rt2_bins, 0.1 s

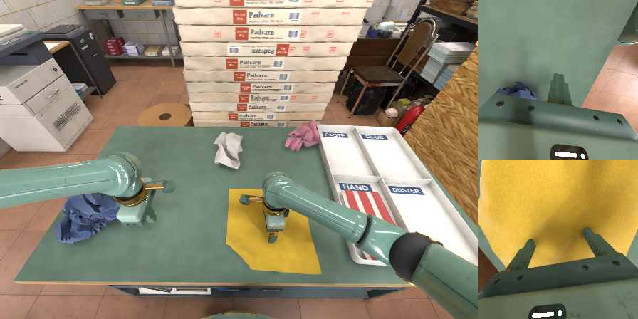R 393 -97 833, 0 0 -100, 100 6 0, 95. L 368 252 932, 0 0 -100, -100 1 0, 0. Base. Head 0 48. Camera 118 1 1458, 67 0 -74, 0 -100 0

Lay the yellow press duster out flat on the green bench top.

0 126 129 128 128 128 136 35 128 128 128 128 128 128 255 128 128 128 128 128
